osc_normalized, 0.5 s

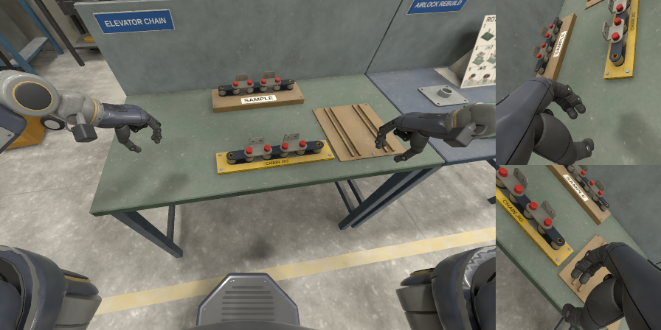R 433 -369 1043, 0 0 -100, 90 43 0, 37, tips 15 21 124, 23 72 125, 6 73 125, -10 40 66, -22 39 59. L 462 273 1039, 3 2 -100, -72 69 -1, 36, tips 14 -21 124, 23 -73 125, 6 -72 125, -10 -40 66, -22 -39 60. Base. Head 0 54. Camera 105 0 1436, 58 0 -81, 0 -100 0

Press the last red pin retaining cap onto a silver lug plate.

[0.000, 0.000, 0.000, 0.000, 0.000, 0.000, 0.25, 0.000, 0.000, 0.000, 0.000, 0.000, 0.000, 0.000, 0.000, 0.000, 0.000, 0.000, 0.000, 0.000, 0.000, 0.000, -0.152, 0.523, 0.025, -0.041, 0.029, 0.435, 0.25, 0.000, 0.000, 0.000, 0.000, 0.000, 0.000, 0.000, 0.000, 0.000, 0.000, 0.000, 0.000, 0.000, 0.000, 0.000, 0.000, 0.000, 0.000, 0.000, 0.000]
